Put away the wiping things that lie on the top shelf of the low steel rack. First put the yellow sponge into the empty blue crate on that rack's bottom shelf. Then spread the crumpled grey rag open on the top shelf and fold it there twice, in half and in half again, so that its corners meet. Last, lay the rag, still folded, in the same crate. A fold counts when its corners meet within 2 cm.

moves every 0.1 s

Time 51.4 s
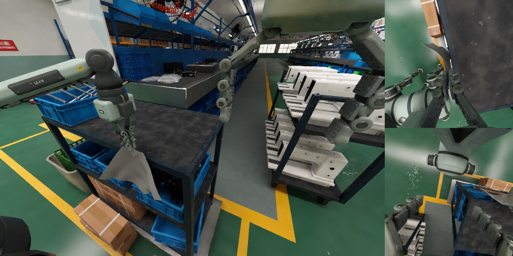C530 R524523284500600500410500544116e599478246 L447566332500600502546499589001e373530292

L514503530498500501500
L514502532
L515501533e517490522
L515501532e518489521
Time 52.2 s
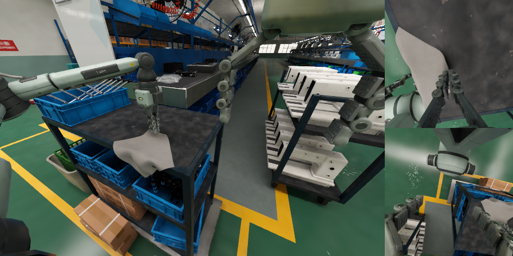C530 R524523284500600500410500544116e599478246 L460568360499600499546501589001e390522313

L515501532
L515501533
L515501533
L515500532
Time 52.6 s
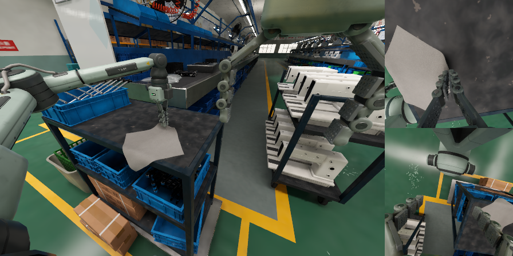C530 R524523284500600500410500544116e599478246 L467568375499600499546501589001e401520322

L515500532e526494515
L515501532e527494514
L515502532
L514503531
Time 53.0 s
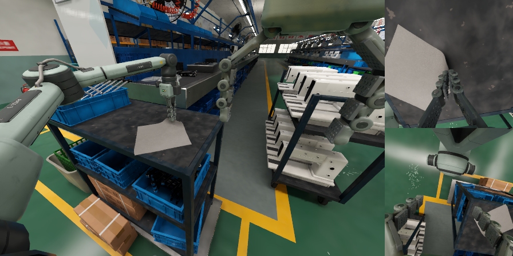C530 R524523284500600500410500544116e599478246 L474569389499600499546501589001e414518328

L513504530
L513504528
L511504524
L509503520501500500538
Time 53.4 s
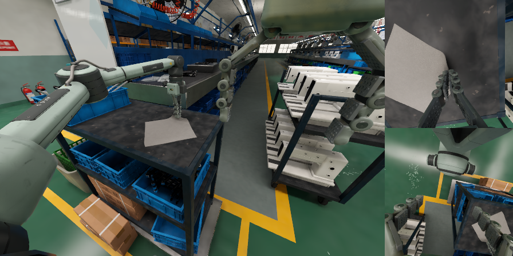C530 R524523284500600500410500544116e599477246 L479571401499600499546501589001e427519333

L506500514
L504495508
L501485501502500502500
L499475495503500506540
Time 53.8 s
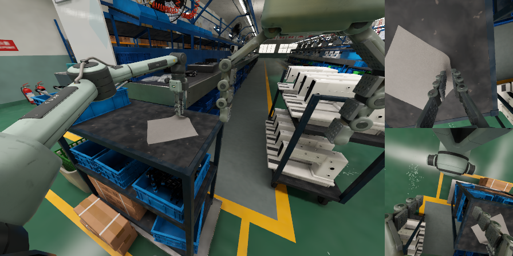C530 R524523284500600500410500544116e599478246 L481566403497600501546500589020e433517334

L496467490505500510500
L495463488507500514527
L493466487507500516500
L493471487507500516506
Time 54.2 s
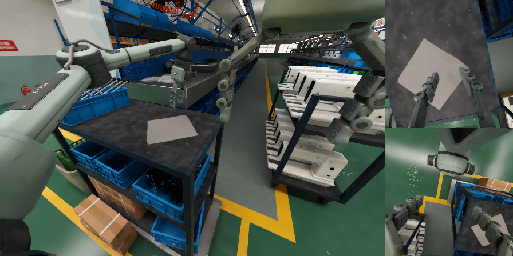C530 R524523284500600500410500544116e599478246 L478551398476596512546501589055e433509332

L493477489506500514500e503478494
L494482492504500511500e505477493
L497489495502500507500
hold
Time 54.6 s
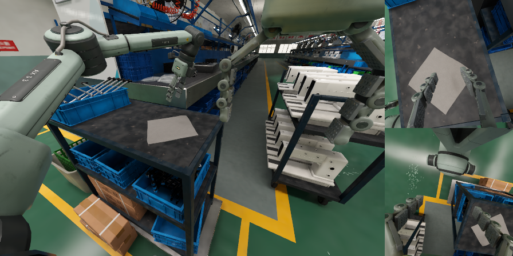C530 R524523284500600500410500544116e599478246 L476544395463591518546502589059e434501330

hold
hold
R494502509501497500497 L500500500
R487506519503494500492 L499501500500501499500
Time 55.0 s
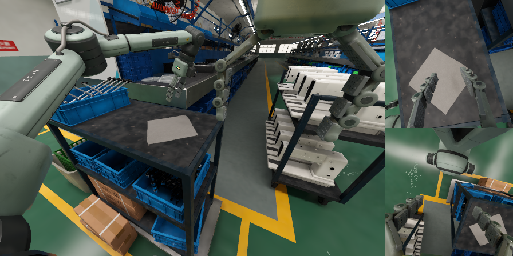C530 R522524287500600501409499541116e598478248 L476544395463591518546502589059e434501330

R480509529505491500500e483500519 L496506500497506497500
R475511535506488500486e478501523 L493510499495513495500
R473512539506487499500e475505526 L493512499494516494500
R473513540507487499493e475507525 L493513499493516494500
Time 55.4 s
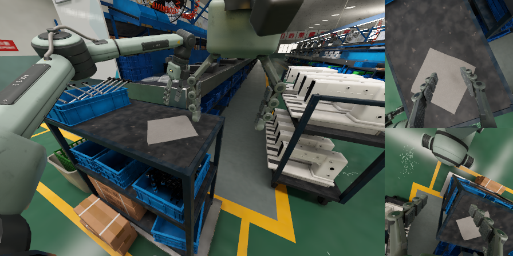C530 R511529303500600509403498523101e588479258 L473549394473595517563504578059e427503329

R473512541508486500500e476508523 L493512499493516494500
R472512540507486500493e476509522 L493512499493516494500
R472512541507486500500e475510521 L493512499493516494500
R473513541508486500494e476511519 L493512499493515494500
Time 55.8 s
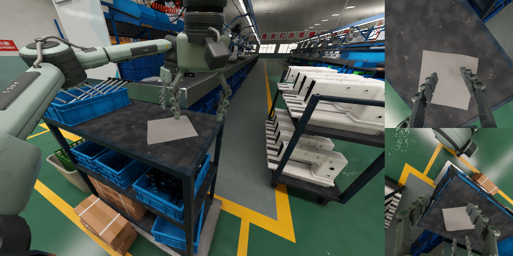C530 R501534319498598517400497504090e577483268 L471554394484598512579505562059e420507328

R473513541508487500500e476513518 L493512499493515494500
R472512541508487501493e475513517 L493513499494516494503
R472512541508486501500 L493517500494516494500
R474514540507487500494 L493521499494514494500
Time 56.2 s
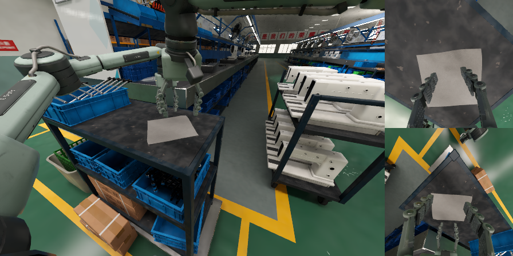C530 R487540339493596527402498481077e565489277 L467561394496600504593502538062e415512328

R477518537506489500500 L496524500495510496500
R481522532505492500495 L497525500497505498500
R487525526504495500500 L499523500499502499500
R490527522503497500496 L500520500
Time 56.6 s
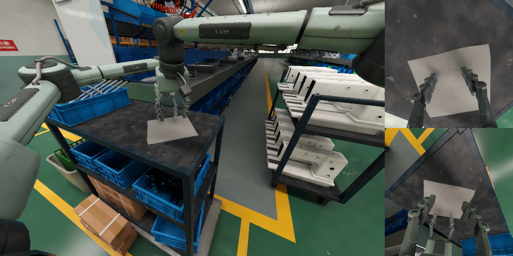C530 R480548351490595531404500471069e555497282 L466571393500600500595500531062e413517328

R493529519 L500512500
R495530516501500501497
R496525513
R497519510
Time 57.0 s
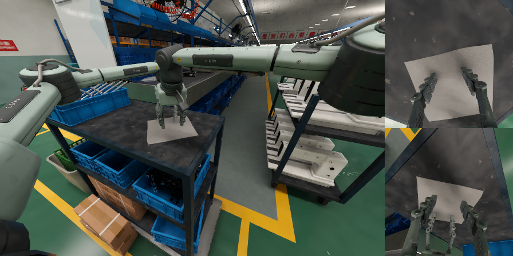C530 R477562359489594532405500470062e550505286 L466574394500600500595500531062e412518328

R498511505
hold
hold
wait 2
L501501500
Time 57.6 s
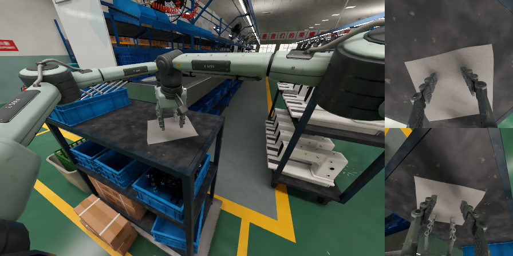C530 R477564360489594533405500470062e550507286 L466574394500600500595500531062e412518328

L503501501
hold
L501501500500500500460
L500501500500500500460
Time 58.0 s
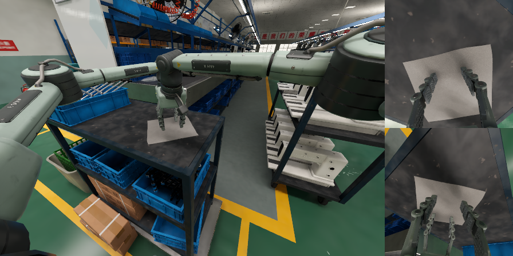C530 R477564360489594533405500470062e550507286 L467574394500600500595500531062e413518328

L500501500500500500460
hold
L500500500500500500460
L499501500500500500490
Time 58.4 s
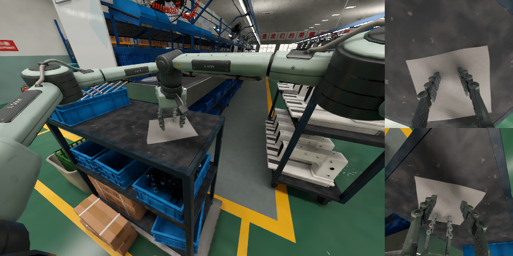C530 R477564360489594533405500470062e550507286 L467574394500600500595500531045e413518328

L500502500500500500490
L500502500500500500490
L500503500500500500490
L500503500500500500490
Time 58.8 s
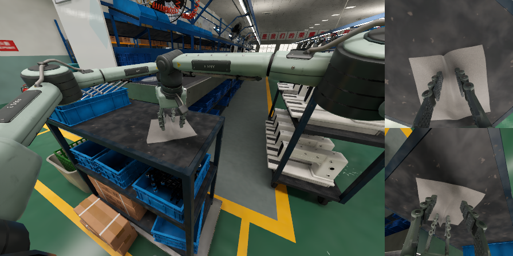C530 R477564360489594533405500470062e550507286 L467574394500600500595500531037e413518328

L499503500500500501490
L499503500500500500490
L500503500500500500490
L500502500500500500494
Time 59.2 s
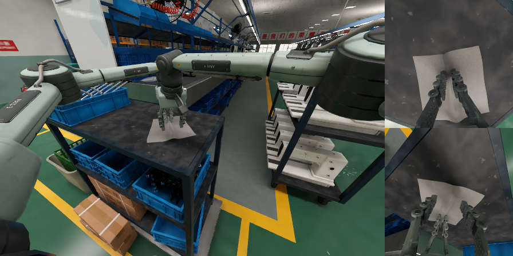C530 R477564360489594533405500470062e550507286 L467574394500600501595500531012e413518328

L500503500499500500494
L500503500499500500494
hold
L500502500500500500494
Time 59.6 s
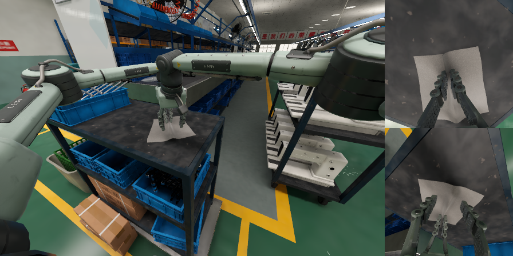C530 R477564360489594533405500470062e550507286 L467575394500600500595500531003e413518328

hold
L499502500
hold
hold
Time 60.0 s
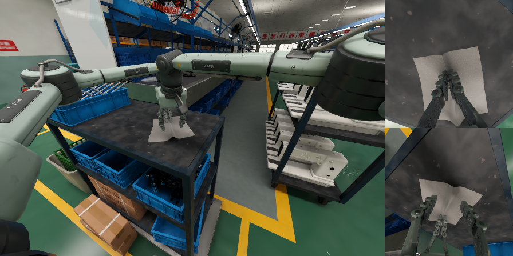C530 R477564360489594533405500470062e550507286 L467575394500600500595500531002e413519328

L500502500
L500503500
hold
hold
hold
L500502500
hold
hold
L500503500
hold
hold
L500502500
hold
hold
L500503500
hold
hold
L500502500
hold
hold
L500503500
hold
hold
L500502500
hold
hold
L500503500
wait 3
R499507500
R498513500
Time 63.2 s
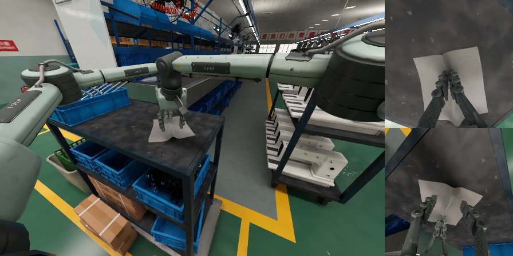C530 R477566360490594533405500470062e550507287 L467575394500600500595500531002e413519328

R498516500
R498517500
R498516500
R498513500
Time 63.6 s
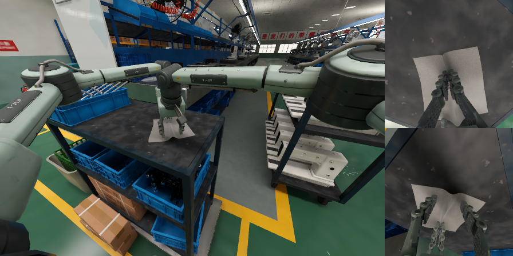C530 R476572360489594533405500470062e549510287 L467575394500600500595500531002e413519328

R499507500
hold
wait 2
R500501500
R500502500
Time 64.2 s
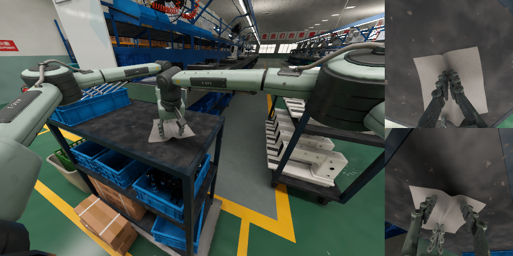C530 R476574360489594533405500470062e549511288 L467575394500600500595500531002e413519328

R500502501
R500501501500500500460
R500501501500500500460
R500501500500500500460
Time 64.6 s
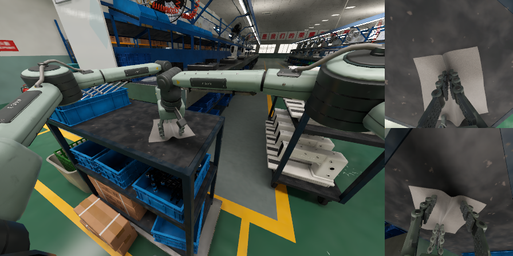C530 R476574360489594533405500470060e549512288 L467575394500600500595500531002e413519328

hold
R500501500500500499460
R500502501500500499490
R500503501500500500490
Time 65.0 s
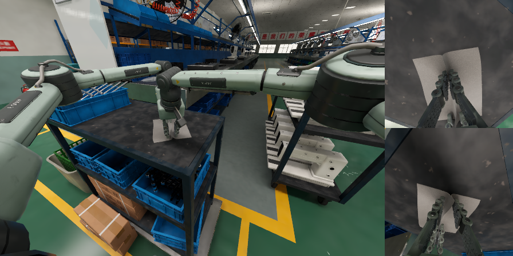C530 R475574360489594533405500470021e549511288 L467575394500600500595500531002e413519328

R500503501500500500490
R501503501499500499491
R500503501499500499490
R500503500500500500492
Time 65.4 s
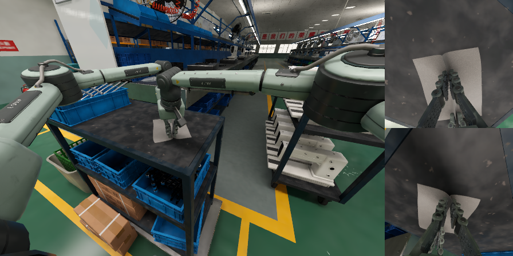C530 R476574360490594533405500470008e549512288 L467575394500600500595500531002e413519328

R500503500
hold
R499503500500500500495
R499503500500500500495
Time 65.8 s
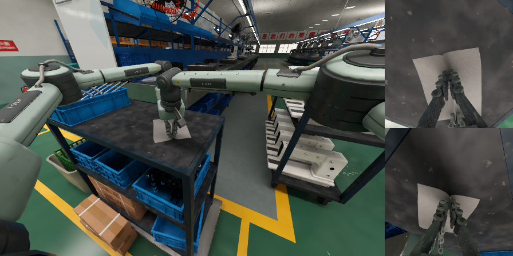C530 R475574360489594533405500470003e549512288 L467575394500600500595500531002e413519328

hold
hold
R500503501
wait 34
R502494501 L500493500
R504484502499500500500 L500484500
